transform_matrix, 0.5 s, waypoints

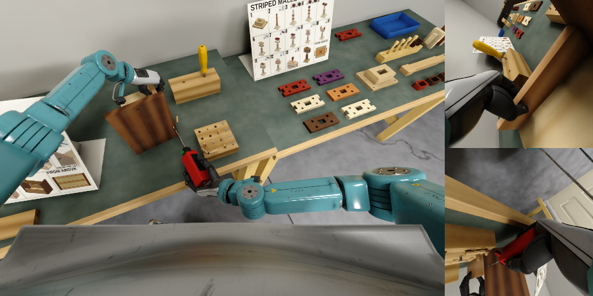R 350 85 854, 85 53 0, -38 60 -71, 36, tips 16 21 124, 23 71 125, 5 73 125. L 640 257 863, 25 14 -96, -51 86 0, 11, tips 15 -35 124, 21 -60 125, 6 -61 125. Base. Head 0 62. Camera 111 0 1409, 47 0 -88, 0 -100 0
right matrix: 0.378 -0.377 0.846 0.350 -0.601 0.595 0.533 0.085 -0.704 -0.710 -0.002 0.854; gripper: 0.036; thumb: 0.016 0.021 0.124; index: 0.023 0.071 0.125; middle: 0.005 0.073 0.125
left matrix: -0.824 -0.510 0.245 0.640 -0.490 0.860 0.141 0.257 -0.283 -0.004 -0.959 0.863; gripper: 0.011; thumb: 0.015 -0.035 0.124; index: 0.021 -0.060 0.125; middle: 0.006 -0.061 0.125
base: 0.000 0.000 0.000
head: -0.001 1.081

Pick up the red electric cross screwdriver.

right matrix: 0.376 -0.377 0.847 0.358 -0.598 0.599 0.532 0.090 -0.708 -0.706 0.000 0.855; gripper: 0.021; thumb: 0.024 0.056 0.112; index: 0.020 0.045 0.115; middle: 0.005 0.061 0.122
left matrix: -0.829 -0.507 0.238 0.635 -0.487 0.862 0.139 0.255 -0.275 -0.001 -0.961 0.860; gripper: 0.000; thumb: 0.024 -0.078 0.099; index: 0.020 -0.030 0.109; middle: 0.005 -0.043 0.116
